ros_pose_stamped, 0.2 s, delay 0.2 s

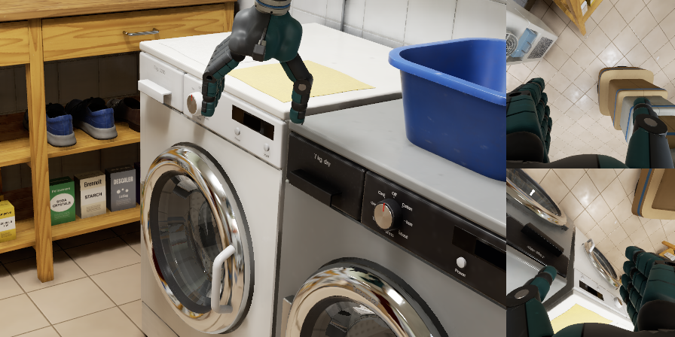R 261 -817 905, 19 15 -97, -5 99 14, 127, tips 0 -79 181, 43 73 184, 14 73 184, -14 73 184, -43 73 184. L 301 339 845, 0 0 -100, 0 -100 0, 156, tips 0 97 180, 43 -93 183, 14 -93 183, -14 -93 183, -43 -93 183. Camera -1138 -1053 1355, 91 15 -38, 18 -98 5
right_pose: {position: {x: 0.2612, y: -0.8171, z: 0.9047}, orientation: {x: -0.020, y: 0.992, z: 0.072, w: 0.098}}
right_gripper: {position: 0.1266}
right_thumb: {thumb_x: 0.0000, thumb_y: -0.0792, thumb_z: 0.1809}
right_index: {index_x: 0.0427, index_y: 0.0731, index_z: 0.1839}
right_middle: {middle_x: 0.0142, middle_y: 0.0731, middle_z: 0.1839}
right_ring: {ring_x: -0.0142, ring_y: 0.0731, ring_z: 0.1839}
right_little: {little_x: -0.0427, little_y: 0.0731, little_z: 0.1839}
left_pose: {position: {x: 0.3008, y: 0.3386, z: 0.8447}, orientation: {x: 1.000, y: 0.000, z: 0.000, w: 0.001}}
left_gripper: {position: 0.1564}
left_thumb: {thumb_x: 0.0000, thumb_y: 0.0966, thumb_z: 0.1803}
left_index: {index_x: 0.0427, index_y: -0.0933, index_z: 0.1835}
left_middle: {middle_x: 0.0142, middle_y: -0.0933, middle_z: 0.1835}
left_ring: {ring_x: -0.0142, ring_y: -0.0933, ring_z: 0.1835}
left_little: {little_x: -0.0427, little_y: -0.0933, little_z: 0.1835}

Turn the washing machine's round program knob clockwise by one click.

right_pose: {position: {x: 0.2838, y: -0.7789, z: 0.8895}, orientation: {x: -0.011, y: 0.975, z: 0.126, w: 0.182}}
right_gripper: {position: 0.0939}
right_thumb: {thumb_x: 0.0000, thumb_y: -0.0626, thumb_z: 0.1806}
right_index: {index_x: 0.0427, index_y: 0.0552, index_z: 0.1834}
right_middle: {middle_x: 0.0142, middle_y: 0.0552, middle_z: 0.1834}
right_ring: {ring_x: -0.0142, ring_y: 0.0552, ring_z: 0.1834}
right_little: {little_x: -0.0427, little_y: 0.0552, little_z: 0.1834}
left_pose: {position: {x: 0.3012, y: 0.3385, z: 0.8447}, orientation: {x: 1.000, y: 0.000, z: 0.001, w: 0.002}}
